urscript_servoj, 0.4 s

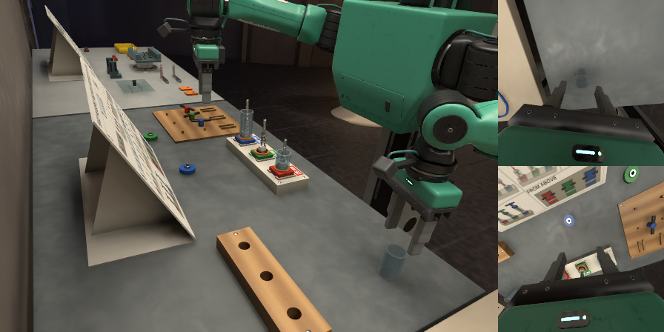R joints 103 34 -94 102 -79 91 -98, 569 -124 191, 0 0 -100, -26 -97 0, 61. L joints 81 82 -84 130 -93 88 -148, 412 385 86, 0 -1 -100, -26 -96 1, 57. Torso joints 584. Base. Camera 888 658 453, -45 -76 -48, -88 47 7
servoj([1.7902, 0.5969, -1.6348, 1.7720, -1.3803, 1.5909, -1.7083]) # right
rq_move(114) # right
servoj([1.4166, 1.4371, -1.4681, 2.2656, -1.6197, 1.5372, -2.5815]) # left
rq_move(123) # left
set_torso([0.584])
set_base([0.000, 0.000, 0.0000])

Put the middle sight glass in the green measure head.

servoj([1.7708, 0.6658, -1.6563, 1.5912, -1.4170, 1.6051, -1.9571]) # right
servoj([1.4154, 1.4377, -1.4690, 2.2658, -1.6210, 1.5361, -2.5809]) # left
